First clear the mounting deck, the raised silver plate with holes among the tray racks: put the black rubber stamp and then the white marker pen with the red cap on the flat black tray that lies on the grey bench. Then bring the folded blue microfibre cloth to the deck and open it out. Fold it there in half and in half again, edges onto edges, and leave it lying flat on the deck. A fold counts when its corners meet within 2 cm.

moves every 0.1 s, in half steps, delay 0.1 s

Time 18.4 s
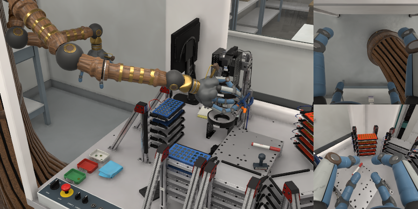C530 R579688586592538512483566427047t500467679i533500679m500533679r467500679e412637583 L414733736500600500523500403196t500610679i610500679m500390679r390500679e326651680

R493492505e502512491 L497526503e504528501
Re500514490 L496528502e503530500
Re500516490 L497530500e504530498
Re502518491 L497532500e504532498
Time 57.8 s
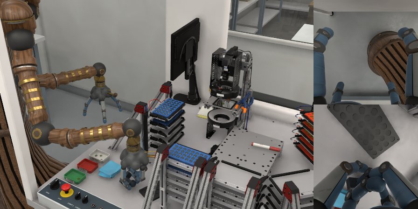C530 R473780565503600497423500437023t500496673i487500640m501539686r527500611e371729587 L414790736500600500523500403196t500610679i610500679m500390679r390500679e326709680

R499454504491488492500t500512492e481476464
R501458506490486490500e477482471
R500462503489486488500t500508495
R500466503490488490500
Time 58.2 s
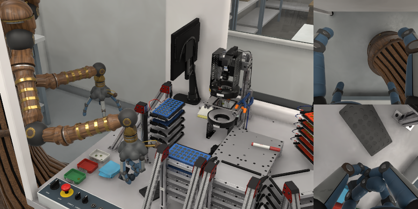C530 R474771566510599490429500430021t500502669i487500640m501543687r527500611e366725580 L414790736500600500523500403196t500610679i610500679m500390679r390500679e327709680

R499472504493490492500
R497482503495494496500
R499490502
R499496502
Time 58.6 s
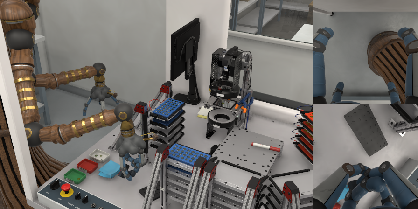C530 R474766566515598486433500425021t500502670i487500640m501543687r527500611e363725579 L414790736500600500523500403196t500610679i610500679m500390679r390500679e327709680

hold
hold
Re502508510
R499496502e509522528
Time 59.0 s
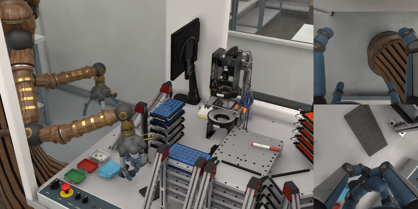C530 R474766566515598486433500426021t500503670i487500640m501544687r527500611e363725579 L414790736500600500523500403196t500610679i610500679m500390679r390500679e327709680

Re516534544
Re515534545
Re516528544
R496498499498500499500e520532552
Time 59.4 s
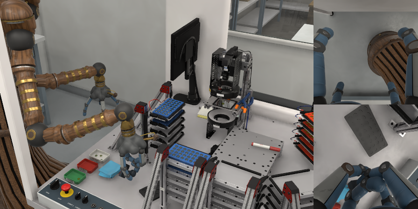C530 R475766566515598486433500425021t500503670i487500640m501544687r527500611e365730585 L414790736500600500523500403196t500610679i610500679m500390679r390500679e327709680

Re517526545
Re518518535
hold
hold
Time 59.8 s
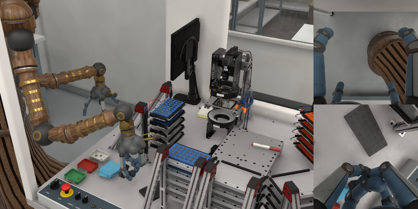C530 R474766566516598487433501425021t500503670i487500640m501544687r527500611e369736596 L414790736500600500523500403196t500610679i610500679m500390679r390500679e326709680

hold
R505494504500492497500
R512494507499484492500e492496491
R518492510500478487500e488500493
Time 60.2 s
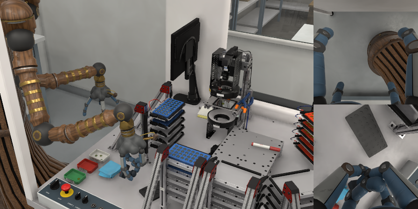C530 R476766566518597487437501423021t500503670i487500640m501544687r527500611e369736596 L414790736500600500523500403196t500610679i610500679m500390679r390500679e326709680

R522490508500474484500
R525490510500470484500
R525490510500470484500
R524490509501472483500
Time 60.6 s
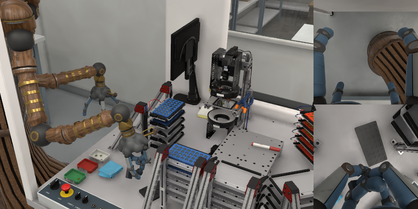C530 R482764568531595492455507411021t500503670i487500640m501544687r527500611e366737595 L414790736500600500523500403196t500610679i610500679m500390679r390500679e326709680

R524492509501472483500
R525492510501470483500
R526492509501470483500
R526490509501472483500
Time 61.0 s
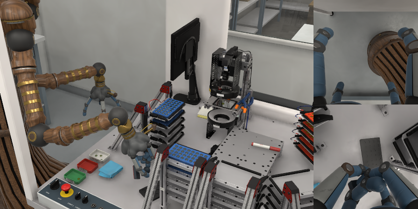C530 R488763571543590501477512404021t500503670i487500640m501544687r527500611e364737595 L414790736500600500523500403196t500610679i610500679m500390679r390500679e327709680

R525490510500472484500
R524490509500472484500
R525490507501472483500
R521492506501476486500
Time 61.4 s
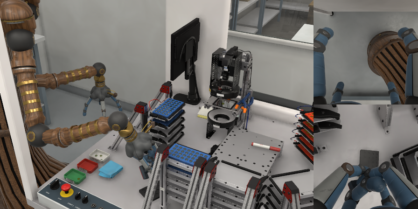C530 R495761573552585512500514401021t500503670i487500640m501544687r527500611e364736593 L414790736500600500523500403196t500610679i610500679m500390679r390500679e327709680

R515494507500482490500
R506494505499490494500
R500496503
hold
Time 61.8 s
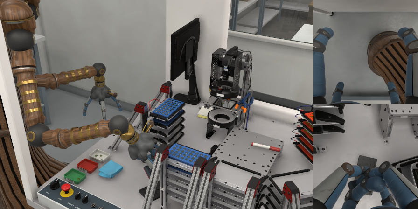C530 R498760574555581518512514402021t500503670i487500640m501544687r527500611e364734591 L414790736500600500523500403196t500610679i610500679m500390679r390500679e327709680

R496496502501500498500
hold
hold
R503500503498502493500
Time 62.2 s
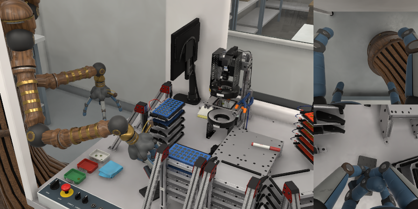C530 R498760574556581519512514402021t500503670i487500640m501544687r527500611e364734591 L414790736500600500523500403196t500610679i610500679m500390679r390500679e326709680

R507504503497504485500
R509506505499506479500
R510506503499508473500
R510506503497510472500
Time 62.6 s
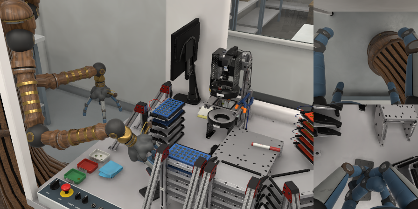C530 R501761574566573516510512401021t500503670i487500640m501544687r527500611e361738596 L414790736500600500523500403196t500610679i610500679m500390679r390500679e327709680

R512506504497510472500
R512506504497508472500e487534570
R512508504497508472500e497532577
R512510504497510472500e496528574
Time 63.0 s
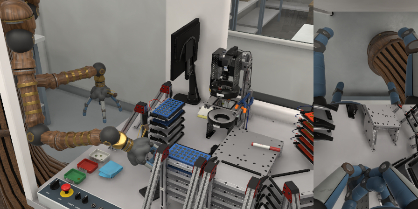C530 R504762574579560511507509401021t500503670i487500640m501544687r527500611e357746610 L414790736500600500523500403196t500610679i610500679m500390679r390500679e327709680

R512508504497510472500e495522566
R512508504497508472500e494518555
R512508504497508472500e490514544
R510508503497510472500
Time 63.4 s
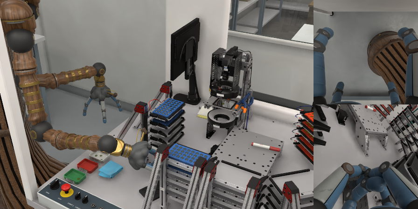C530 R508765575592540504502506400021t500503670i487500640m501544687r527500611e356751624 L414790736500600500523500403196t500610679i610500679m500390679r390500679e326709680

R512506504497510472500
R509506505498508477500
R506502502499504486500
R502500501499502492500
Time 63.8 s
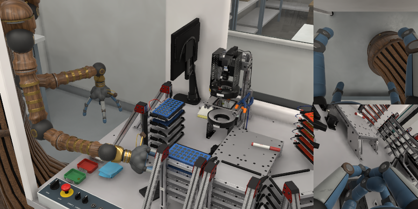C530 R511766575597523498497505400021t500503670i487500640m501544687r527500611e354753631 L414790736500600500523500403196t500610679i610500679m500390679r390500679e326709680

R499498502
hold
hold
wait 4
R496500502500502497500
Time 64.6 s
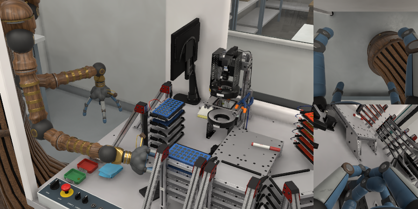C530 R512766575598521497496505400021t500503670i487500640m501544687r527500611e354753632 L414790736500600500523500403196t500610679i610500679m500390679r390500679e326709680

R496504502501504493500
R495506503501506493500
R496506502499506492500
R496508502500504490500
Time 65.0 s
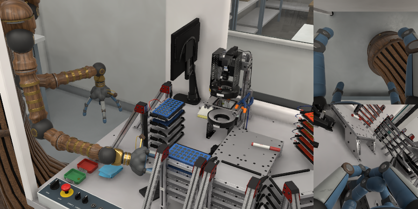C530 R511767575598518495494505400021t500503670i487500640m501544687r527500611e353754634 L414790736500600500523500403196t500610679i610500679m500390679r390500679e326709680

R496508502500504490500
R496506502499504492500
R496506502499504494500
R496502502501504496500
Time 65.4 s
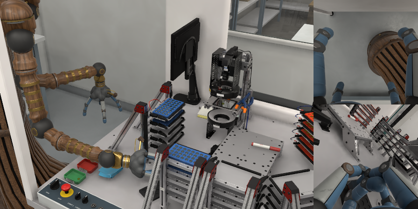C530 R511769575599511492491506401021t500503670i487500640m501544687r527500611e353754636 L414790736500600500523500403196t500610679i610500679m500390679r390500679e326709680

hold
hold
hold
R499500502
R499504502
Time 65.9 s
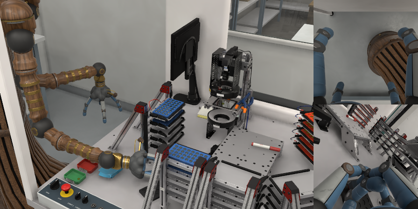C530 R511770575599509490489506401021t500503670i487500640m501544687r527500611e352754637 L414790736500600500523500403196t500610679i610500679m500390679r390500679e326709680

R497506503
R496506502
R497508500
R499508502
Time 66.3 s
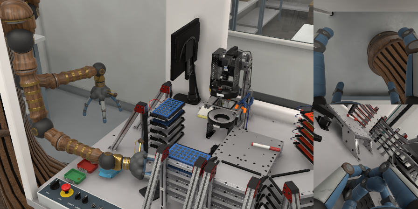C530 R511772575599509490489506401021t500503670i487500640m501544687r527500611e352754637 L414790736500600500523500403196t500610679i610500679m500390679r390500679e326709680

R499496502
R498496499
hold
hold
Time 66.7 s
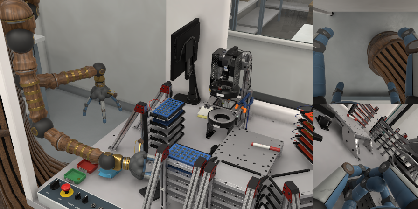C530 R511772575599509490489506401021t500503670i487500640m502544687r527500611e353754637 L414790736500600500523500403196t500610679i610500679m500390679r390500679e327709680

hold
hold
Rt500496504m499496499
Rt500494502m499504499
Rt500494502
